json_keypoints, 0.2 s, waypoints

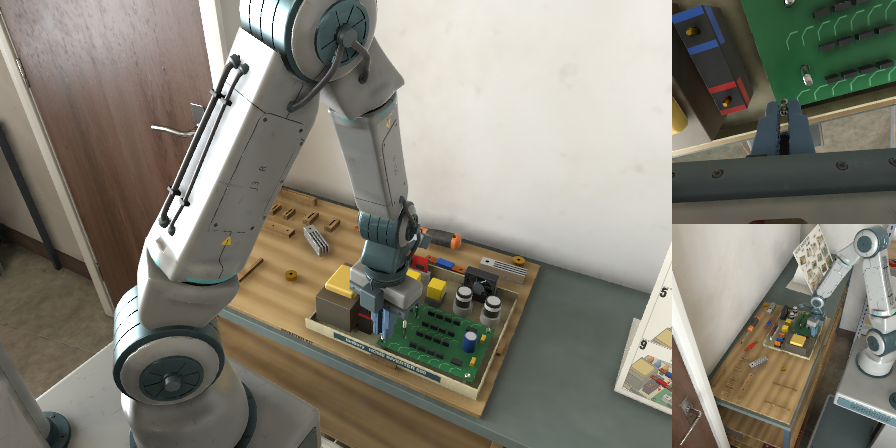R 379 -108 59, 0 0 -100, -13 -99 0, 8. Base. Camera -158 -390 702, 67 47 -57, 56 -83 -2
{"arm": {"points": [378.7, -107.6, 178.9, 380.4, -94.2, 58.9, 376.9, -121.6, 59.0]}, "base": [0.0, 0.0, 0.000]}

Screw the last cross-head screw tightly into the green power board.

{"arm": {"points": [378.7, -107.6, 178.0, 379.9, -98.0, 58.0, 377.3, -117.8, 58.1]}}
